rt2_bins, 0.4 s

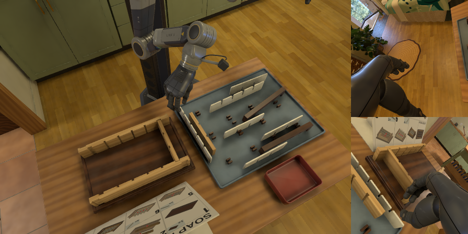R 350 -406 109, 0 -8 -100, -10 -99 8, 21, tips 15 29 124, 23 65 126, 6 65 125, -10 40 66, -22 39 59. L 493 113 266, 0 0 -100, -100 0 0, 96, tips 15 12 123, 21 -106 124, 4 -106 125, -13 -107 122, -28 -104 102. Base. Camera 603 -761 759, -32 40 -86, 83 55 -5

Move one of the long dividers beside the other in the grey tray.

0 128 133 123 128 128 96 198 128 128 128 128 128 128 128 128 128 128 128 128 128 128 128 128 128 128 128 128 128 0 128 128 128 128 128 128 128 128 128 128 128 128 128 128 128 128 128 128
